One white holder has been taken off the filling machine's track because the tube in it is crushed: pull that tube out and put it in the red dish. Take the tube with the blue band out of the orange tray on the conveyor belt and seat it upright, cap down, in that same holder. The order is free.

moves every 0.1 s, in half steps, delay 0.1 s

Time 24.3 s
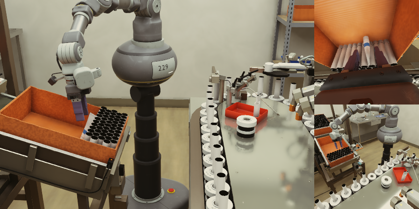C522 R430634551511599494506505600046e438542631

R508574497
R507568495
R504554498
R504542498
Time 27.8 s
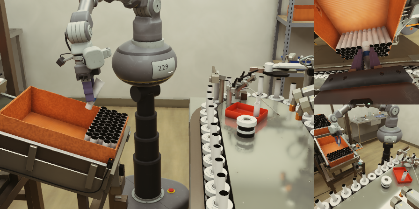C522 R442614550511599493506506600021e442526633

R643494518500502479500
R646506521500502479500
R648512522500502476500
R646512521500504476500
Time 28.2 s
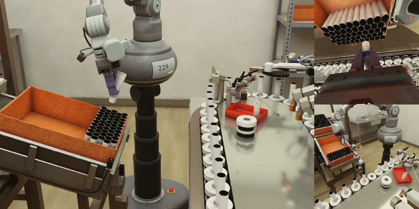C522 R463611552521597493508506600021e445520634

R646512521500504476500
R646512521498504477500
R646512521498502477500
R646512524498502477500
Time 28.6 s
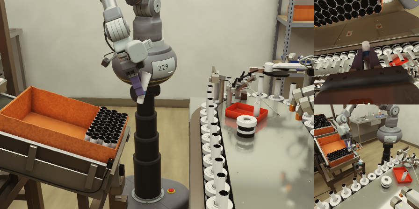C522 R487613555533594492511505599021e449519632

R648512522500502476500
R646512521501504477500
R646512521500504476500
R646510521498504477500e532526478
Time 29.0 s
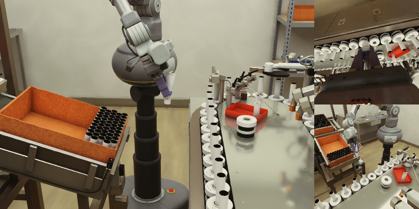C522 R507615558543590491512504599021e454520630

R645512522498502477500
R645510522498502477500
R645510520498502477500
R646510521498504477500
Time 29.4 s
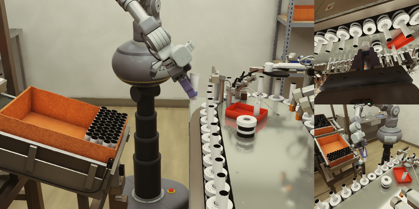C522 R533617561554583490514503599021e460524626

R646512521498504477500
R643514521498504477500
R642520520498504477500
R626534517498504477500
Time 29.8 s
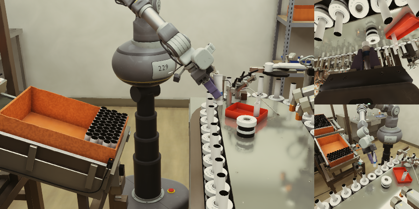C522 R554619564562577489516501599021e468530622

R609550515499504480500
R580556511499502483500
R559554509499502486500
R534544503498502490500
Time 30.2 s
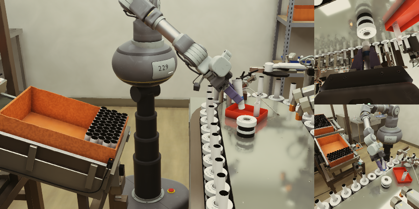C522 R575626567571569487518500598021e476541618

R519532503
R507518501
R502510501
hold
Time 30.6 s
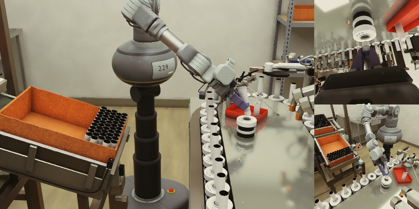C522 R580632567574566486519500598021e478549617

R500502500
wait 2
R499500502
R499504502
R499510502
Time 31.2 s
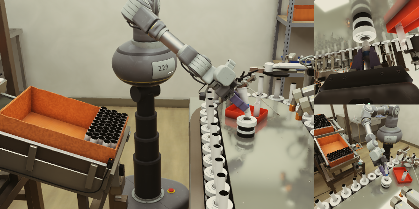C522 R580633567574566486519500598021e478549617

R497514500
R497514500
R496512502
R496510502
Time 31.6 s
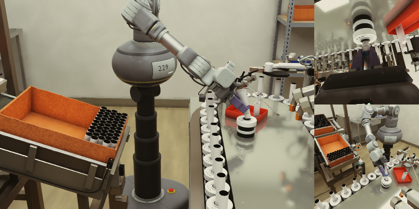C522 R580635567574566486519500598021e478551617

R495508503
R493504502
R493502502
R493502502500500503500
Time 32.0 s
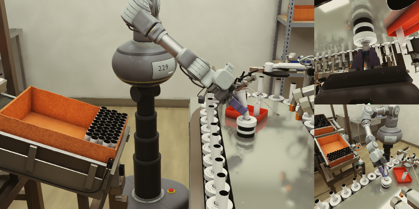C522 R579636567574566486519500598021e477552617

R499502502502500510500
R502502501503500515500
R504500501504500520500
R506500500503500521500
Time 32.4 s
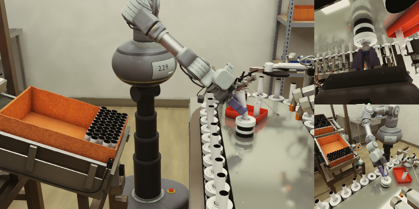C522 R579637568572568487519500598021e479550617

R504502498504500522500
R507502498503500524500
R507504498503500524500
R508504499503500524500
